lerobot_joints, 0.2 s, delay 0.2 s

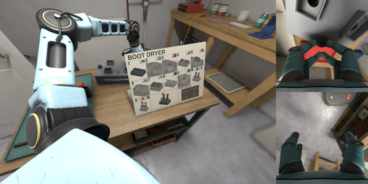R joints -11 131 25 119 -49 79 129, 382 -260 183, 0 0 -100, 0 100 0, 112, tips 19 -66 131, 19 66 131, -19 66 131, -19 -66 131. L joints -43 124 29 77 -57 64 73, 557 439 100, 24 -9 -97, 34 94 0, 21, tips 19 18 130, 19 -19 131, -19 -6 129, -19 4 129. Torso joints 573. Base. Head 42 48. Camera 112 53 471, 49 45 -75, 67 -74 0
{"right_j1.pos": -10.6, "right_j2.pos": 131.3, "right_j3.pos": 25.5, "right_j4.pos": 119.4, "right_j5.pos": -49.3, "right_j6.pos": 79.1, "right_j7.pos": 128.9, "right_grip.pos": 100, "right_thumb_x.pos": 18.6, "right_thumb_y.pos": -65.8, "right_thumb_z.pos": 131.2, "right_index_x.pos": 18.6, "right_index_y.pos": 65.7, "right_index_z.pos": 131.2, "right_middle_x.pos": -18.6, "right_middle_y.pos": 65.7, "right_middle_z.pos": 131.2, "right_ring_x.pos": -18.6, "right_ring_y.pos": -65.7, "right_ring_z.pos": 131.2, "left_j1.pos": -43.0, "left_j2.pos": 124.1, "left_j3.pos": 28.6, "left_j4.pos": 77.0, "left_j5.pos": -57.2, "left_j6.pos": 63.6, "left_j7.pos": 73.2, "left_grip.pos": 18, "left_thumb_x.pos": 18.9, "left_thumb_y.pos": 17.6, "left_thumb_z.pos": 130.0, "left_index_x.pos": 18.6, "left_index_y.pos": -19.2, "left_index_z.pos": 131.0, "left_middle_x.pos": -18.6, "left_middle_y.pos": -5.7, "left_middle_z.pos": 128.8, "left_ring_x.pos": -18.6, "left_ring_y.pos": 4.3, "left_ring_z.pos": 129.0, "t1.pos": 573.0, "forward.pos": 0.0, "left.pos": 0.0, "turn_left.pos": 0.0, "pan.pos": 42.1, "tilt.pos": 48.1}

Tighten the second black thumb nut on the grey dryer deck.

{"right_j1.pos": -10.5, "right_j2.pos": 131.4, "right_j3.pos": 25.5, "right_j4.pos": 119.5, "right_j5.pos": -49.3, "right_j6.pos": 79.1, "right_j7.pos": 129.0, "right_grip.pos": 100, "right_thumb_x.pos": 18.6, "right_thumb_y.pos": -65.8, "right_thumb_z.pos": 131.2, "right_index_x.pos": 18.6, "right_index_y.pos": 65.7, "right_index_z.pos": 131.2, "right_middle_x.pos": -18.6, "right_middle_y.pos": 65.7, "right_middle_z.pos": 131.2, "right_ring_x.pos": -18.6, "right_ring_y.pos": -65.7, "right_ring_z.pos": 131.2, "left_j1.pos": -47.8, "left_j2.pos": 123.6, "left_j3.pos": 33.8, "left_j4.pos": 71.7, "left_j5.pos": -52.8, "left_j6.pos": 68.8, "left_j7.pos": 47.4, "left_grip.pos": 5, "left_thumb_x.pos": 18.6, "left_thumb_y.pos": -2.0, "left_thumb_z.pos": 121.2, "left_index_x.pos": 18.6, "left_index_y.pos": 12.8, "left_index_z.pos": 114.4, "left_middle_x.pos": -18.6, "left_middle_y.pos": 19.1, "left_middle_z.pos": 112.9, "left_ring_x.pos": -18.6, "left_ring_y.pos": -20.6, "left_ring_z.pos": 112.4, "t1.pos": 573.0, "forward.pos": 0.2, "left.pos": 0.0, "turn_left.pos": 0.0, "pan.pos": 42.0, "tilt.pos": 48.1}
